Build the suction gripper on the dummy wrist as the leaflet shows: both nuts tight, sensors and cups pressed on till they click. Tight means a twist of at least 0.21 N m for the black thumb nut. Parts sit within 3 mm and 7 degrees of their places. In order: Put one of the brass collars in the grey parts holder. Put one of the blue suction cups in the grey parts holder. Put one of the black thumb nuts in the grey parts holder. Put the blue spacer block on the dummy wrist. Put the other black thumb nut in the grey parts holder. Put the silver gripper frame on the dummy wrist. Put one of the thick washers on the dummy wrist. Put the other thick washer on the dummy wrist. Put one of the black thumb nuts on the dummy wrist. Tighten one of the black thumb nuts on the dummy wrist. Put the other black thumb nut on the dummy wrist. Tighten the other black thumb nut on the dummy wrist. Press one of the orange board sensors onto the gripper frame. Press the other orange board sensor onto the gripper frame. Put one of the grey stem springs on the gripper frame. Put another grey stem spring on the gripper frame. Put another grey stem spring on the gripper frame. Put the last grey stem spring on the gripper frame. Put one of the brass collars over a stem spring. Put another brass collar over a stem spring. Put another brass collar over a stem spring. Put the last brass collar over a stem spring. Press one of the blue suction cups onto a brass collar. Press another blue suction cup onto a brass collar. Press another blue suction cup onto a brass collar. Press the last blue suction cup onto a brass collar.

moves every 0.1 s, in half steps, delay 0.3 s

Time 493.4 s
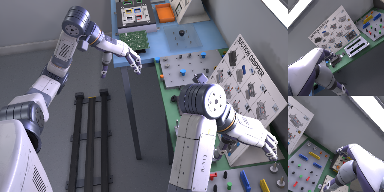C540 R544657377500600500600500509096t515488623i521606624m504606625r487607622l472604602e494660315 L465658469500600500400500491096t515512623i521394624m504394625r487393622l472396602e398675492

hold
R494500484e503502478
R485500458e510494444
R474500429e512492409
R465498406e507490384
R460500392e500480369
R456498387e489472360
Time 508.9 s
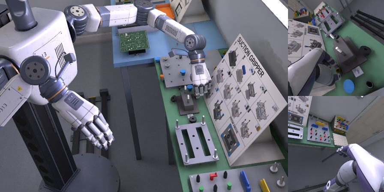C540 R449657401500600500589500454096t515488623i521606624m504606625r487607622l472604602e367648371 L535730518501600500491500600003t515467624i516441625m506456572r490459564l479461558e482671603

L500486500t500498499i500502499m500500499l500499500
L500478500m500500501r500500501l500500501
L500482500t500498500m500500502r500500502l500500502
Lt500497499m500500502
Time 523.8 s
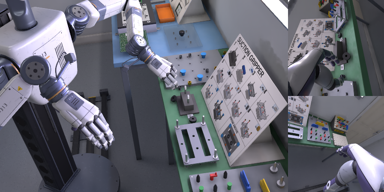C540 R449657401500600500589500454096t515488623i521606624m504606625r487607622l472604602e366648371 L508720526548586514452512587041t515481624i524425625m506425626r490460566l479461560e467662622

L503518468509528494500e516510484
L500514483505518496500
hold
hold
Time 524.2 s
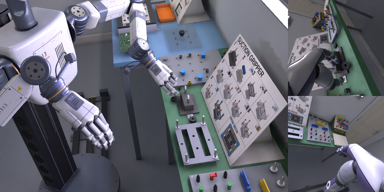C540 R449657401500600500589500454096t515488623i521606624m504606625r487607622l472604602e367648371 L509721517557582509476507597041t515481624i524425625m506424626r490460566l479461560e471664617

L500500500500500500500
hold
hold
L502514501
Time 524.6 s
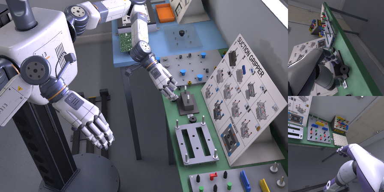C540 R449657401500600500589500454096t515488623i521606624m504606625r487607622l472604602e367648371 L509723515559580506484505599041t515481624i524425625m506424626r490460566l479461560e472665616

L502528501499500502500
L502534501
L500528500497500501500
hold
L500506500
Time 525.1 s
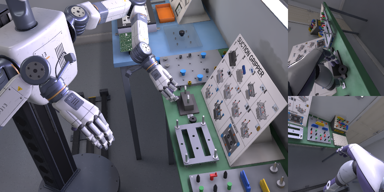C540 R449657401500600500589500454096t515488623i521606624m504606625r487607622l472604602e367648371 L509726515559581506484505599041t515481624i524425625m506424626r490460566l479461560e472666616

hold
Lt500495500i499505500m500506500
Lt500490500m500511500
Li500505500m500506500
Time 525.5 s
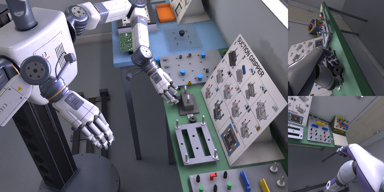C540 R449657401500600500589500454096t515488623i521606624m504606625r487607622l472604602e367648371 L509729515559581505484506599041t515481624i524425625m506424626r490460566l479461560e472668616

Lt500497501i500505500m500505500
Lt500498500i500505500
Lt500495498i500503499m500505498r500500499l500500499
Lt501486496i499505498m500507497r500500497l500500497
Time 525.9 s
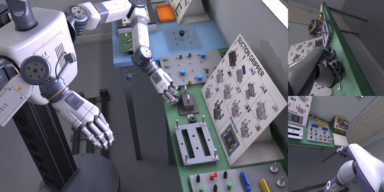C540 R449657401500600500589500454096t515488623i521606624m504606625r487607622l472604602e367648371 L509729515559581505484506599026t515473624i524431625m506432626r490460566l479461560e472668616

Lm500507497l501500497
Lt501487497i499505499r500500497
Lt501486496m500508497r500500497l501499497
Lt501484496i499507499m499510497
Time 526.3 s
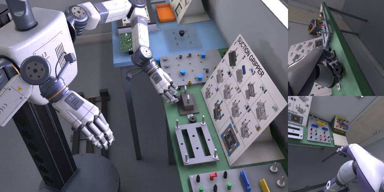C540 R449657401500600500589500454096t515488623i521606624m504606625r487607622l472604602e367648371 L509729515559581505484506599023t516472624i523434625m506435625r490460564l479461558e472668616

L500496500t500485496r499500497l500500498
L498492499t500486496r499500497l500500498
L498482499t500487496i500506498m500508497l500500498
L497478501t500489497i500505498m500507497r500499498l500499498
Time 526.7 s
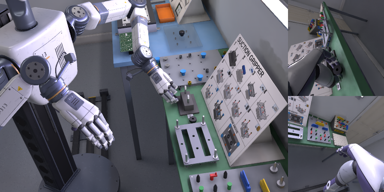C540 R449657401500600500589500454096t515488623i521606624m504606625r487607622l472604602e367648371 L509729515559581505484506599022t516471624i523434625m506435625r491460561l480460555e472668616

L497484501t500491498i500504499m500506498r500499498
L497494501t500491498i499503499l500499499
Lr500499499l500499499
Lt499491498m500505498
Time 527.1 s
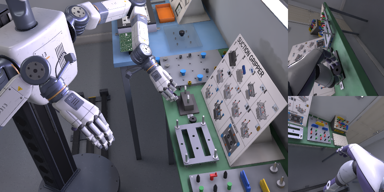C540 R449657401500600500589500454096t515488623i521606624m504606625r487607622l472604602e367648371 L509726515559581505484506599022t516472624i524435625m506435625r490459558l479460552e472667616

Lr500498499l500499499
L502488504499496502500
L505468511495486507500
L510458524490474510500
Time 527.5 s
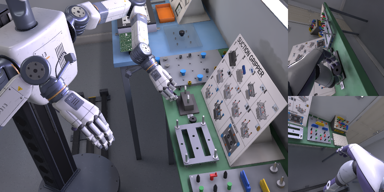C540 R449657401500600500589500454096t515488623i521606624m504606625r487607622l472604602e367648371 L509725515559581505484506599023t515472624i523434625m506435625r490458557l478459551e472666616

L516468540488468514500
L520484552487464515500
L523494559487464515500
L523498559487464515500
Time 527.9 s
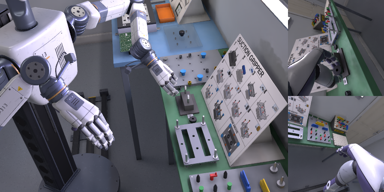C540 R449657401500600500589500454096t515488623i521606624m504606625r487607622l472604602e367648371 L510720518554584508472509596023t515472624i523434625m506435625r490457556l478458551e471664618

L524498560487462515500t501490498m500506498
L523498559486464517500
L523498562487464515500
L523498562485464514500
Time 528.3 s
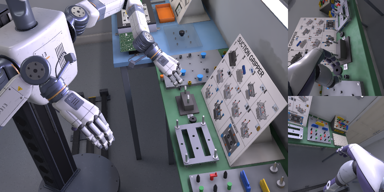C540 R449657401500600500589500454096t515488623i521606624m504606625r487607622l472604602e367648371 L514719530542590512448513585023t515472624i523434625m506435625r490457556l478458551e465659623

L523498562487462515500
L523498562486462517500t500491498i500502500
L523498562487464515500t500492498
L523498562487464515500m500505498
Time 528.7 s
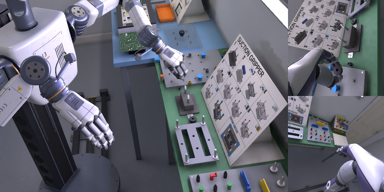C540 R449657401500600500589500454096t515488623i521606624m504606625r487607622l472604602e367648371 L518719542528595512427513567022t515472624i523434625m506435625r490457556l478458551e459654628

L523498562487464515500
L523500562487462515500t500493498
L522500563487462515500
L521510558487464515500
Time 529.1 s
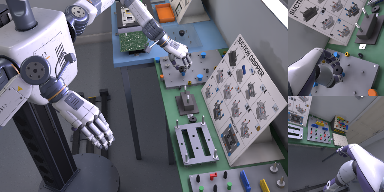C540 R449657401500600500589500454096t515488623i521606624m504606625r487607622l472604602e367648371 L522718554515599508412509546023t515472624i524434625m506435625r490457556l478458551e454650631

L518528548487466515500
L512540532489472512500t500491498i500503499m500506498
L506540516
L502530504t500495499i500501500m500503499
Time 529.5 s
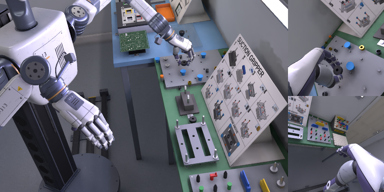C540 R449657401500600500589500454096t515488623i521606624m504606625r487607622l472604602e367648371 L526720566503600501402503521023t515472624i524434625m506435625r490457556l478458551e451647633

L500514500500500500500t500501500i500499500m499500500
Lt500502500i500497500m500498500
L500500500t500504500i500495500m500496500
Lt500507500i500493500m500491500r500501502l500501501
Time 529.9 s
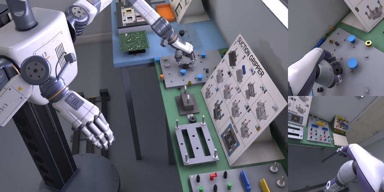C540 R449657401500600500589500454096t515488623i521606624m504606625r487607622l472604602e367648371 L527727568499600497401499512023t515473624i524434625m506435625r490457556l478458551e452648632

Lm500493500r500503503l501503503
Lr500502506l500501504
Lr500501504l500501503
Ll500499504
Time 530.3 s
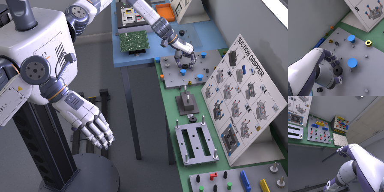C540 R449657401500600500589500454096t515488623i521606624m504606625r487607622l472604602e367648371 L527727568499600497401499512035t515478624i524428625m506428626r490458557l478459551e452648632

Lr500500502l501501504
Ll501501504
Lr500500502
Lr500500502
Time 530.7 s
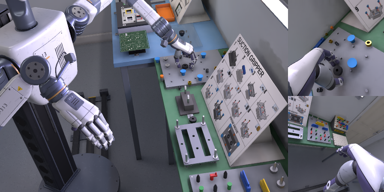C540 R449657401500600500589500454096t515488623i521606624m504606625r487607622l472604602e367648371 L527727568499600497401499512040t515481624i524426625m506426626r490460562l478460556e452648632

L500496500r500500502
L503476499501504498500r500500502
L509456501501510498500t500503500i500497500m500497500
L525452505502522497500
L542462509505534496500t500506500i500494500m500494500
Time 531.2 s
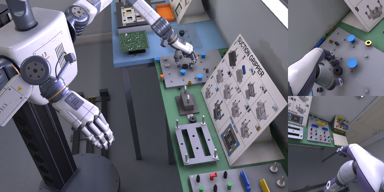C540 R449657401500600500589500454096t515488623i521606624m504606625r487607622l472604602e367648371 L527726568499600497401499512040t515481624i524426625m506426625r490460565l479461559e452648632

L558478511507540493500t500506500i500493500m500494500
L563492511507540493500i500495500
L564500512506540495500t500509500i500491500m500492500
L564500512506540495500t500505500i500496500m500496500
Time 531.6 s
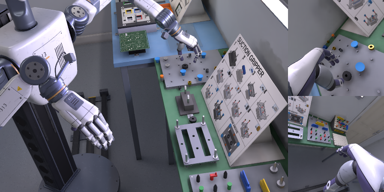C540 R449657401500600500589500454096t515488623i521606624m504606625r487607622l472604602e367648371 L533718570501600500404501529049t515485624i524421625m506421626r490460566l479461559e451647632

L564500512507540493500t500511500i500489500m500489500
L564500512507540493500t500504500i500496500m500496500
L565498515507540493500t500512500i500488500m500488500
L563498514507540493500t500505500i500496500m500495500e542520471
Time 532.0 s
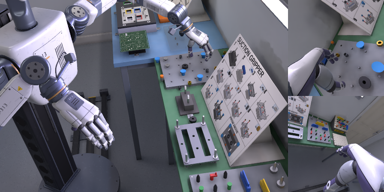C540 R449657401500600500589500454096t515488623i521606624m504606625r487607622l472604602e367648371 L546717572505600503416503554065t515493624i524413625m506414626r490460566l479461559e456651630

L565498515507540493500t500512499i499491500m500487500
L566498513507540493500
L564502512507540493500i500495500
L564502512507540493500i500497499m500498499
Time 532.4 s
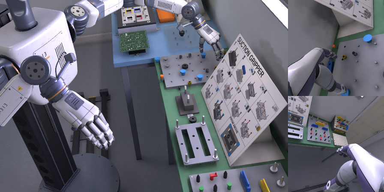C540 R449657401500600500589500454096t515488623i521606624m504606625r487607622l472604602e367648371 L559717575511599506433503574086t515504624i524403625m506403626r490460566l479461559e464656624

L563506514507540493500
L559514513507538493500
L540530508506530495500
L521542505505518496500
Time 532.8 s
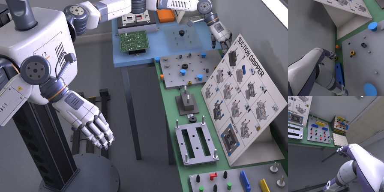C540 R449657401500600500589500454096t515488623i521606624m504606625r487607622l472604602e367648371 L572717577517598506456502590096t515511623i524397625m506394625r490460566l479461559e475661614

L507532505504508498500
hold
hold
L499500502
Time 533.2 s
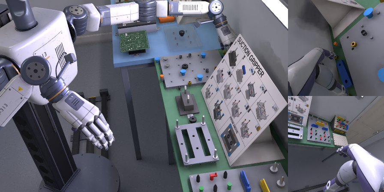C540 R449657401500600500589500454096t515488623i521606624m504606625r487607622l472604602e367648371 L580723579521598506473500596096t515511623i523396625m506394625r490460566l479461559e486666599

hold
L502510501
L504522501
L504530501
L503530502500498500500
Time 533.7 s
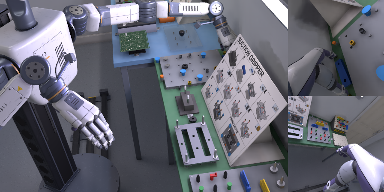C540 R449657401500600500589500454096t515488623i521606624m504606625r487607622l472604602e367648371 L579724579522597506474500596096t515511623i523396625m506394625r490460566l479461559e486667598

L502520501
hold
L500502500
hold
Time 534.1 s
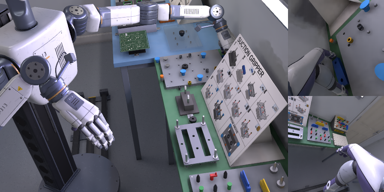C540 R449657401500600500589500454096t515488623i521606624m504606625r487607622l472604602e367648371 L580729579522597506473500596096t515511623i523396625m506394625r490460566l479461559e487669595

Lt500492501i500511500m500512500
hold
Li500505500m500505500
Li500497500m501500500
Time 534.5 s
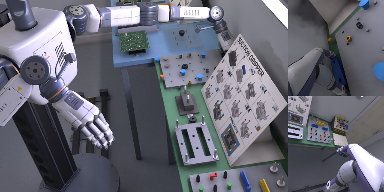C540 R449657401500600500589500454096t515488623i521606624m504606625r487607622l472604602e367648371 L580730579522597506473500596096t515511623i523396625m506395625r490460566l479461559e487669595

Lt501484502i500505501m500506500r500500499l500500499
Lt501473502i499513502m500514500r500500497l500500497
Lt501467500i499518501m499518499l501500497
Lt501469500i499516501r500500497
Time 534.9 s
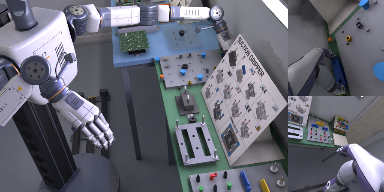C540 R449657401500600500589500454096t515488623i521606624m504606625r487607622l472604602e367648371 L580730579522597506473500596088t515505624i524402625m506402625r490460566l479461559e487669595

Lt500469500i499516501m500518499r500500497l501499497
Lm500517499
L500498500t500470500r500500497l500500498
L500494500i500515501m500516499r500500497l500500498
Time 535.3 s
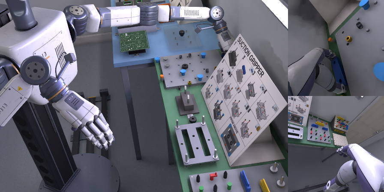C540 R449657401500600500589500454096t515488623i521606624m504606625r487607622l472604602e367648371 L580730579522597506473500596084t515503625i523404625m506404625r490460562l479461556e487669595

L500486500l500500498
L500478500t501471500r499499498l500499498
L500478500
hold
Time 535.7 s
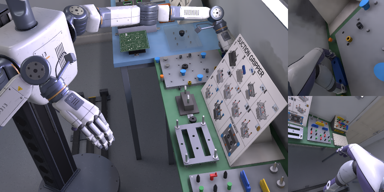C540 R449657401500600500589500454096t515488623i521606624m504606625r487607622l472604602e367648371 L580729579522597506473500596084t515503625i524404626m506404625r491460559l479460553e487669595

Li499514501r500499499l500499499
hold
hold
L495476494t501472501i499513501m499515499r500499499
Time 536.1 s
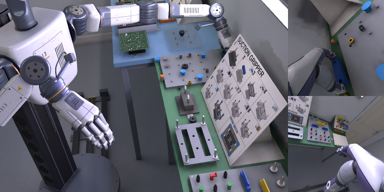C540 R449657401500600500589500454096t515488623i521606624m504606625r487607622l472604602e367648371 L580726579522597506473500596084t515503624i524404626m507404625r490459557l478459551e487668596

L485456487500502500500
L464450468500504500500
L443464449500504500500e454478570
L427474433498504499500e448474573
L420480429498504499500t501470500i500514501m500516499r500499500
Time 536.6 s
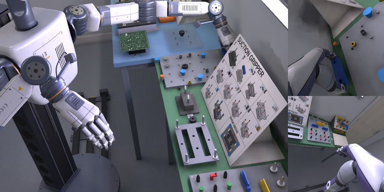C540 R449657401500600500589500454096t515488623i521606624m504606625r487607622l472604602e367648371 L579721578522597506474500596084t515503624i524404625m506404625r490458556l478459551e485666600

L418482425497506501500
L420482426499506502500
L423482425500506500500
L423482425
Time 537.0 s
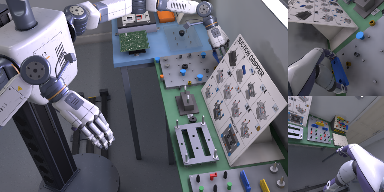C540 R449657401500600500589500454096t515488623i521606624m504606625r487607622l472604602e367648371 L564716564523597506476500597084t515503625i524404625m506404625r490457556l478459551e476662613

L425480422500504500500t501472500i499514501
L430478418499506502500
L436476413497506501500
L440476411498506499500t501472501i499513501m499515499
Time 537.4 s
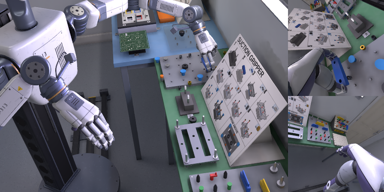C540 R449657401500600500589500454096t515488623i521606624m504606625r487607622l472604602e367648371 L548712550523597505480500598084t515503624i524404625m507404625r490457556l478459551e470659619

L444476408t501473501e523504477
L449476407500504500500t501474501i499512501m499514499e531506468
L453474402499506502500m500514500e540506459
L457476403
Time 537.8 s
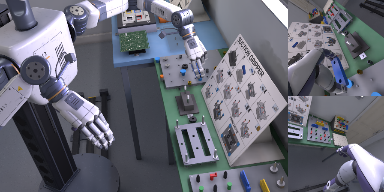C540 R449657401500600500589500454096t515488623i521606624m504606625r487607622l472604602e367648371 L535708532524597504483500599084t515503624i524404625m506404625r490457556l478459551e471659619

L462490414500504500500
L468510430498504499500
L478526458
L491532484
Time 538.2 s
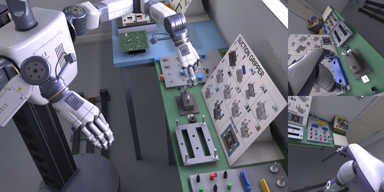C540 R449657401500600500589500454096t515488623i521606624m504606625r487607622l472604602e367648371 L526703513523597503486500599084t515504624i523404625m506404625r490457556l478459551e478660611

L498524499
hold
hold
hold
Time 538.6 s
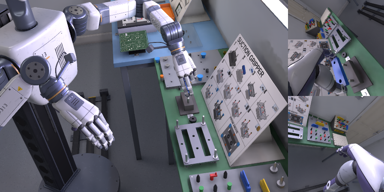C540 R449657401500600500589500454096t515488623i521606624m504606625r487607622l472604602e367648371 L523708506524597502488501599084t515504624i523404625m506404625r490457556l478459551e482663606

L500500500503500502500
L500502500
L499508497503500502500
L500514500
L500512500
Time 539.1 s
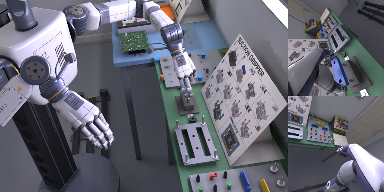C540 R449657401500600500589500454096t515488623i521606624m504606625r487607622l472604602e367648371 L523709506523597503488500599084t515504624i523404625m506404625r490457556l478459551e482664606

hold
hold
hold
L500520500
